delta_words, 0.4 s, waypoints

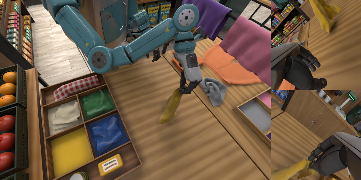R 194 371 249, 2 100 -6, 26 -6 -96, 0, tips 14 43 123, 24 52 125, 3 51 124. L 117 526 567, 7 100 -6, -71 9 70, 30, tips 15 -24 124, 21 -70 125, 4 -69 125. Base. Camera 1379, 3 85 53, 100 -4 0

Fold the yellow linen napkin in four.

R left 24 up 32 away 5 ccw 2 open 1t504519491i496486494m501494497 L open 1t500500500i500500500m500500500 B500500500
